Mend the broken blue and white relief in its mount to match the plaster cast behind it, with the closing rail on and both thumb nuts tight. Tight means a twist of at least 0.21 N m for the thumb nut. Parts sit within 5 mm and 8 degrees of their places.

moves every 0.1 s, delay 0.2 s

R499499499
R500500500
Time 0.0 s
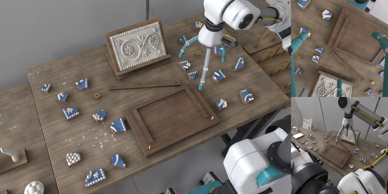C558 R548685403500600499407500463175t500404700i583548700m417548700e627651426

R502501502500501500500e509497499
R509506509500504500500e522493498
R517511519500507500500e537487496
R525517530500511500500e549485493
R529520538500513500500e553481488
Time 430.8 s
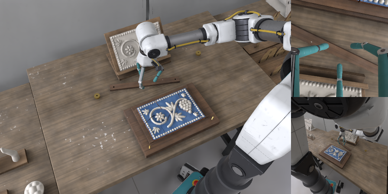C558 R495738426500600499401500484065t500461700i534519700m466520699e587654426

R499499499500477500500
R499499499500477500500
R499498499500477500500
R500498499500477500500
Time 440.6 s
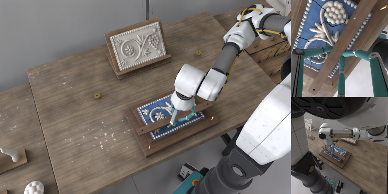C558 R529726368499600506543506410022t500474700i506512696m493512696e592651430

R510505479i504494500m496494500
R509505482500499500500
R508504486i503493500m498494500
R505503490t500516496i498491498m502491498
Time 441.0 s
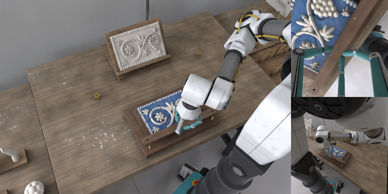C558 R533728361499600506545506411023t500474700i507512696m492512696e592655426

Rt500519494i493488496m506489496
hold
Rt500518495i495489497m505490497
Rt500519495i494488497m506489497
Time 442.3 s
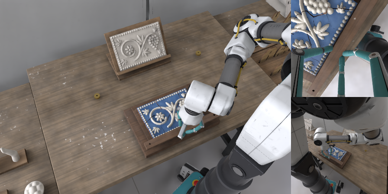C558 R535730358499600508546507412022t500475699i506512696m493512696e591657424

Ri497489498m503490498
hold
hold
hold
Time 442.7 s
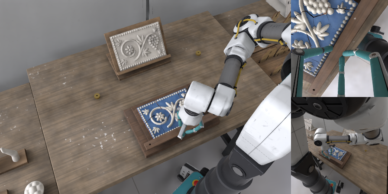C558 R535731358499600508546507412023t500475699i507512696m492512696e591657424

R500500498500501499500
hold
R500501498t500516496i498489498m502490498
R500501499
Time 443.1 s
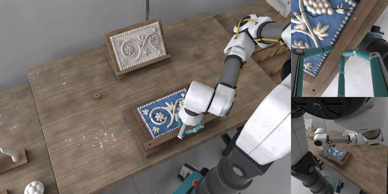C558 R535731358500600508546507412023t500475699i507512696m492512696e591657424

R500501499i499490498m501491498
R500501499t500515496
R500501499
R500502499
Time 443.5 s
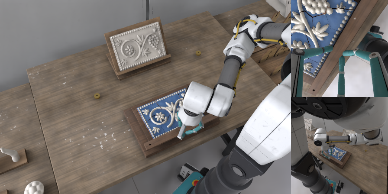C558 R535732358500600508546507411023t500474699i507512696m492512696e591658424

R501502499t500517495i497489497m503490498
Ri497488497
R500500498t500518495m504489497
R500500498500500500500i496488497
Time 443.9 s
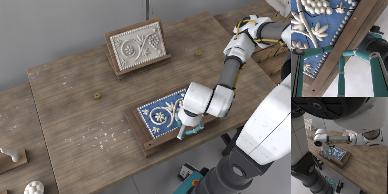C558 R535732358500600508546507411023t500474699i507512696m492512696e591658424

hold
hold
hold
hold
R499499499
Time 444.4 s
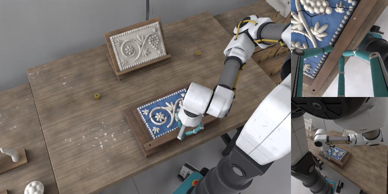C558 R535733358500600508546507411022t500474699i507512696m492512696e591658424

R499499499500500501500
R499500499
hold
R500500498
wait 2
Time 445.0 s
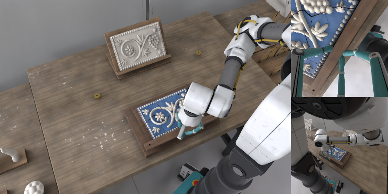C558 R535733358499600507546507411022t500474699i507512696m492512696e591658424

hold
Rt500513497i497492498m503493499
Rt500505499i499497499m501497499
Rt500499500i501500500m499500500
Rt500499500i501500500m499500500
Rt500498500i502501500m498501500
Rt500498500i503501500m497501500
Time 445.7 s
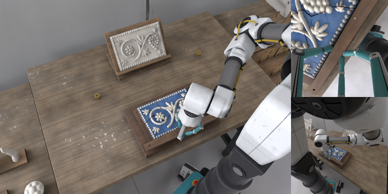C558 R535733358499600507546507411024t500473700i507513696m492513696e591658424

Rt500494500i509503501m491503501
R500499499t500494500i513503502m488502502
Rt500494500i513501503m488501503
Ri509500502m492500502
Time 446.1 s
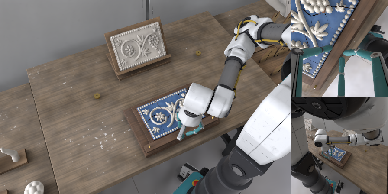C558 R535733358499600508546507411031t500471700i511514696m488514696e591658424

Rm495500501
Ri502500501
R500499499t500501500
R500497499i501500500
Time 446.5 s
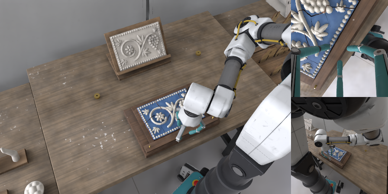C558 R535733358499600508546507411049t500465700i524515699m475515699e591658424

R500494499499500500500t500502500i502500500m498501501
R500489499498500500500t500503500
R500486499496500500500t500501500i503501500m497501500
R500483499495500500500
R499482500495500499500t500498500i503501500m498501500
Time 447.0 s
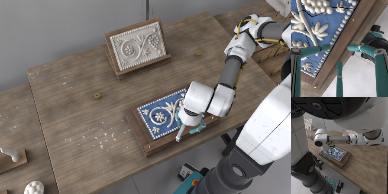C558 R535732358499600507546506411050t500467700i526515700m473516700e592657424

R499484500496500499500i502501500m498501500
R499487500
hold
hold
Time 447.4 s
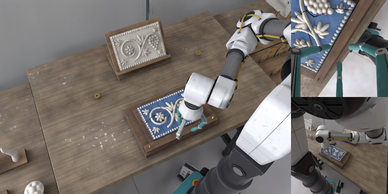C558 R535726358500600501546501411054t500466700i529517700m471517700e593654427

hold
R500499498
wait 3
R501499501
R504499506t500501500i499499500m501499500
R509498519500499500500i499500500m501500500
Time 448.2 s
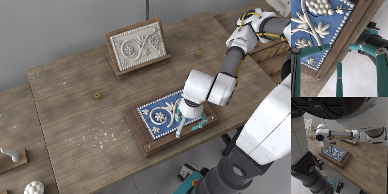C558 R535724358500600500546500411056t500466700i530517700m470517700e593654428

R515498533
R520497545500499500500t500501500i499500500m501499500
R524496550500499500500t500502500i498499500m502499500
R525496552500499500500t500506499i493496499m507496499
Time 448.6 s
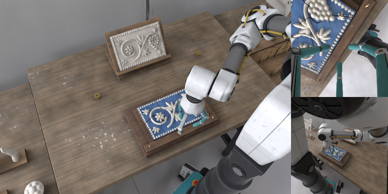C558 R537724364500600500546500411054t500467700i529517700m471517700e599650430

R525496554500498500500t500501500i499499500m501499500
R523497556
R521498557500498500500
R519500558m499501500
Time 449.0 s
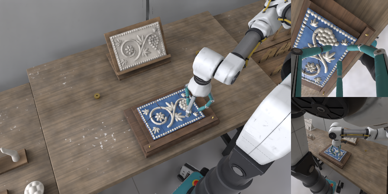C558 R545723382500600500548500412044t500471699i525514699m475514699e618639436

R518500558501498500500
R517501558
R516500558501498500500e530472497
R516501559500498500500
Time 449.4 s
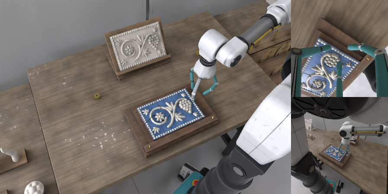C558 R552723403500600499549499413050t500469700i527515700m473516699e633628437

R517501559500498500500t500501500i499499500m501499500
R518500558500498500500i499500500m501500500
R519499558
R519499557501498500500
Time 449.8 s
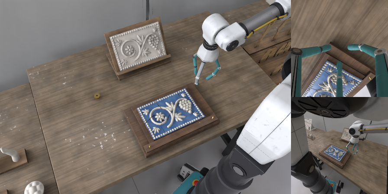C558 R557724423500600499551499414049t500469700i527515700m473516699e642620436

R518500557
R516502557501498500500
R513505557
R507510557
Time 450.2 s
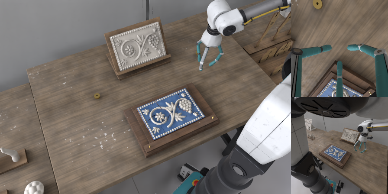C558 R564724444500600499553499415048t500470700i526515700m474516699e647615435

R500514555
R494518551
R492519545e472510510
R493514531
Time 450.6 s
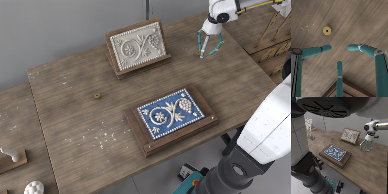C558 R567728464500600499554499416048t500470700i526515700m474516699e645616436

R495507518
hold
R500500501
hold
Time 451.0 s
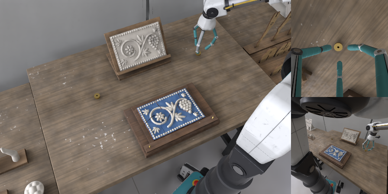C558 R564733477500600499554499416048t500470700i526515700m474516699e637619438

hold
hold
R500498498
hold
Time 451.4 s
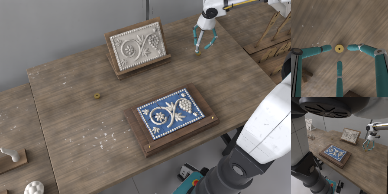C558 R564734478500600500554500416048t500470700i526515700m474516699e636619439

R500497498
R500497498
hold
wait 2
R499502499t500502499i497498499m502498499
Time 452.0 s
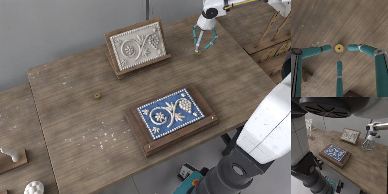C558 R564733478500600500554500416048t500470700i526515700m474516699e636619439

R499506499t500507498i492495498m508495498
R499511499t500501500i499499500m500499500
R499514498t500504499i495497499m505497499
R499515498t500499501i502501501m499501501
R499515497t500503500i496497500m505498500
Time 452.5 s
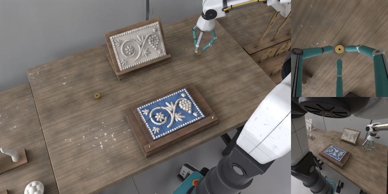C558 R564736478500600500554500416039t500473699i522513699m477513699e636620439

R500513498t500499501i502501501m498501501
R500510498
R499506499
R500503499
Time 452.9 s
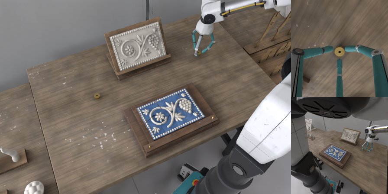C558 R563742478500600500554500416036t500475699i521512699m479512699e634622439

R500501499
hold
R500498499500501500500
Rt500504500i496498500m504498500
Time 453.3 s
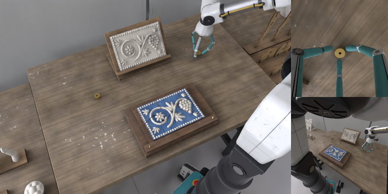C558 R563743478500600500554500416039t500474699i522513699m477513699e633623439

hold
Rt500504500i496498500
Rt500504500i496498500m504498500
R500499498t500504500i496498500
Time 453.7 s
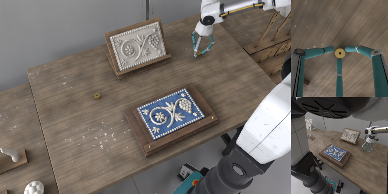C558 R563743478500600500553500416032t500478699i519511699m480511699e633623439

Rt500504500i496498500m503498500
Rt500504500i496498500m503498500
Rt500499500i501500500m504498500
Rt500502499i496498499m503499499
Rt500508497i490494496m508495497
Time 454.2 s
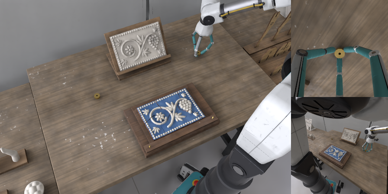C558 R563743478500600500553500416024t500481700i516509700m484509700e633623439

Rt500511497i486492495m511494496
hold
Rm511494496
Rt500508498
hold
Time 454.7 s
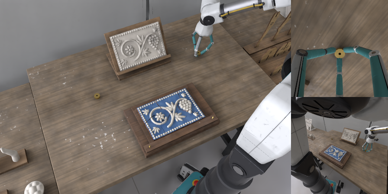C558 R563743478500600500553500416022t500483699i515509699m485509699e633623439

hold
R500495499
R500489498
R501476494501499500500
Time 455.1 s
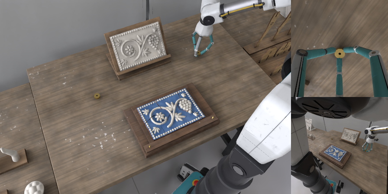C558 R563743478500600500553500416022t500483699i515509699m485509699e633623439

R501463487501498500500
R500457475500496500500
R500460464500495500500
R499472453500494499500
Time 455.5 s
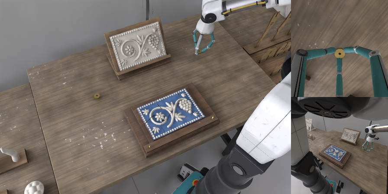C558 R563737476500600500554500416022t500483699i515509699m485508699e636621438

R498484444500493499500
R498493439499492500500e513495495
R498496436499492500500
R497495437499492500500
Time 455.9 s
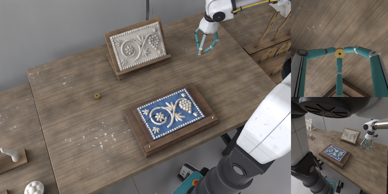C558 R563726463500600501560501420022t500483699i515509699m485508699e643616436

R498495436499492500500
R498495437499491500500i488491495m512495496
R498496437500491500500
R497496437500491500500
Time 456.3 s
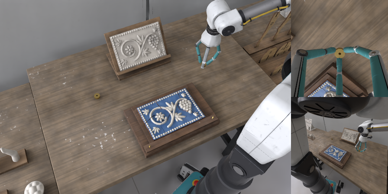C558 R563725441500600501567500426022t500483699i515509699m485508699e647616435

R496496437500492500500
R497495439499492500500
R498495444499493500500
R498496458499495500500
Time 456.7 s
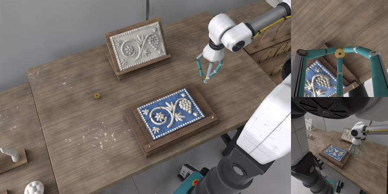C558 R562724420500600501575500434022t500483699i516508699m485509699e646619434

R499498473500497500500
R499499487
hold
Ri487493495m511494496
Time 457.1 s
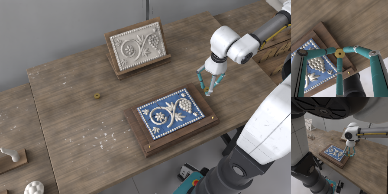C558 R562723404500600500579500439022t500483699i516508699m485509699e643623435

hold
hold
hold
hold
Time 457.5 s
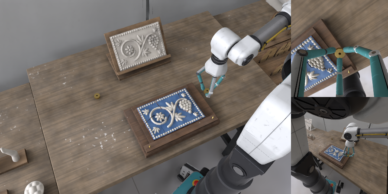C558 R562723403500600500579500439022t500483699i515509699m485509699e643624435

R500499499
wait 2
R500499499
R500499500 B500501500
R501499500 B500502500
R501499501 B500503500
R502499501 B500504500
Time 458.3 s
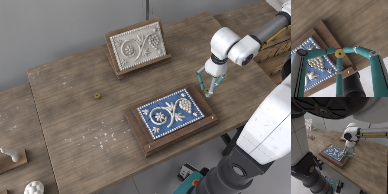C558 R562723403500600500579500439022t500483699i515509699m485509699e643624435

R503499502 B499505500
R504499503 B499505500
R504498503 B499506500
R505499504 B500507500
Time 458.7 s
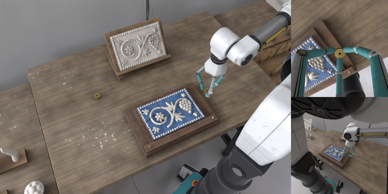C558 R562723403500600500579500439022t500483699i515509699m485509699e643623433

R506499506 B500508500
R506499506 B499509500
R507498507 B499510500
R508498507 B499510500
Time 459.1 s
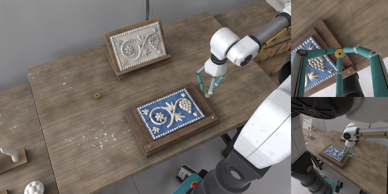C558 R562723403500600500579500439022t500483699i515509699m485509699e643622431

R508498508 B499511500
R509499509 B499512500
R510499509 B499513500
R510499510 B499513500
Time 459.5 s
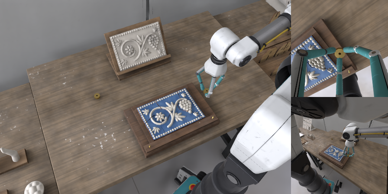C558 R562723403500600500579500439022t500483699i515509699m485509699e644620426

R510499510 B499514500
R511499511 B499514500
R512499511 B498515500
R512499512 B498515500
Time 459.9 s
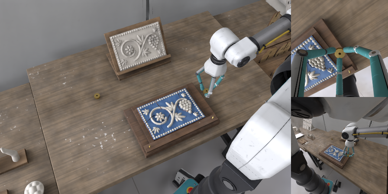C558 R561723403500600500580500439022t500483699i515509699m485509699e644617421

R513498512 B499516500
R512498513 B499517500
R513499514 B499517500
R513499513 B498517500
